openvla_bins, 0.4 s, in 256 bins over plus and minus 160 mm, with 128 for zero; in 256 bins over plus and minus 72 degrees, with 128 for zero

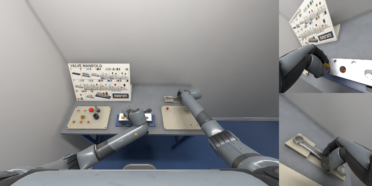R 351 48 903, 0 63 78, 3 -78 63, 15, tips 16 32 123, 25 63 125, 6 63 124, -13 42 57. L -62 168 736, 0 62 79, 63 61 -48, 14, tips 17 -32 123, 25 -62 124, 6 -63 124, -13 -41 61. Base. Head 0 52. Camera 752, 0 -62 -78

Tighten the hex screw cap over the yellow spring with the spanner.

128 128 128 128 128 128 0 129 127 128 128 128 128 128 128 128 128 129 127 128 129 128 128 179 192 0 128 126 127 128 129 127 128 130 127 128 127 125 128 128 128 128 128
